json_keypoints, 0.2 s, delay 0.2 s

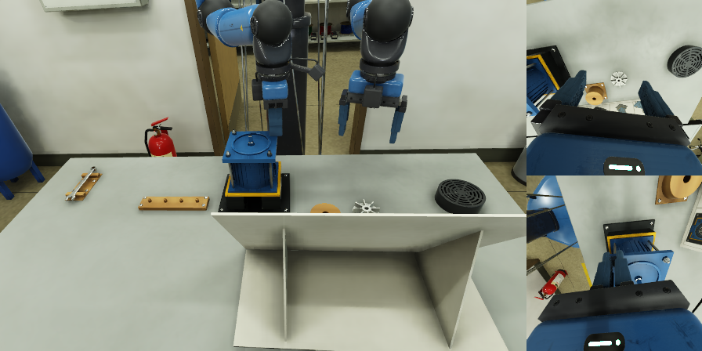R 424 -27 162, 0 -1 -100, 100 7 0, 10. L 460 171 169, 0 0 -100, 34 94 0, 94. Camera 1042 -4 525, -78 -7 -63, -5 100 -6
{"right": {"points": [424.5, -25.9, 282.4, 409.3, -27.6, 162.5, 439.0, -25.5, 162.4]}, "left": {"points": [460.1, 170.6, 288.9, 479.2, 224.2, 168.9, 440.7, 116.9, 169.0]}}

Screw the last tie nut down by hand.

{"right": {"points": [427.2, -25.6, 283.2, 413.7, -21.2, 163.1, 441.7, -29.9, 163.2]}, "left": {"points": [459.6, 171.2, 289.1, 478.8, 224.8, 169.0, 440.3, 117.4, 169.1]}}
